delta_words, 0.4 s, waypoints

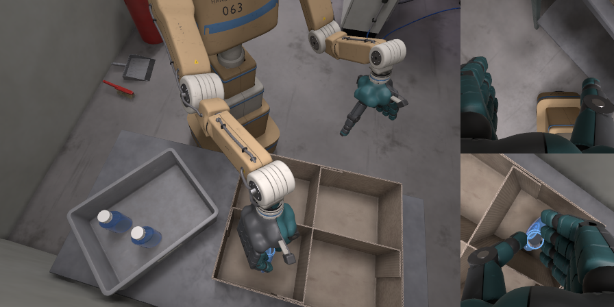R 82 748 81, 6 93 -36, -96 -5 -29, 21, tips 0 -30 180, 43 16 184, 14 16 184, -14 17 184, -43 16 184. L 484 850 547, 13 97 -23, -87 0 -50, 156, tips 0 97 180, 43 -93 183, 14 -93 183, -14 -93 183, -43 -93 183. Camera 953, -2 90 43, 100 2 0

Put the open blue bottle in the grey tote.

R left 8 up 125 near 1 tipaway 0 close 15t500514496i500494498m500494498r500493498l500494498 L right 0
